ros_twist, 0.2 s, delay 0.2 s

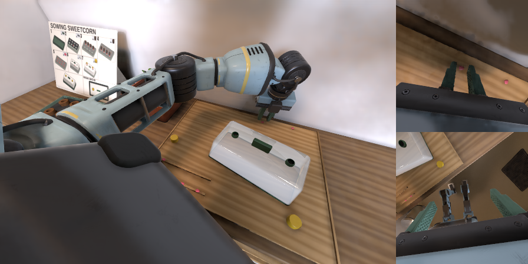R 339 -137 271, 0 0 -100, 0 -100 0, 110. L 676 178 34, 14 9 -99, 55 -83 0, 23. Base. Head 46 48. Camera 193 57 412, 47 48 -74, 72 -70 0

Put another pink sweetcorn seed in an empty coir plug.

right_twist: {linear: {x: 0.000, y: 0.000, z: 0.000}, angular: {x: 0.00, y: 0.00, z: 0.00}}
right_gripper: {position: 0.110}
left_twist: {linear: {x: 0.003, y: 0.001, z: -0.025}, angular: {x: 0.00, y: 0.00, z: 0.00}}
left_gripper: {position: 0.023}
cmd_vel: {linear: {x: 0.000, y: 0.000}, angular: {z: 0.00}}
head: {pan: 0.00, tilt: 0.00}
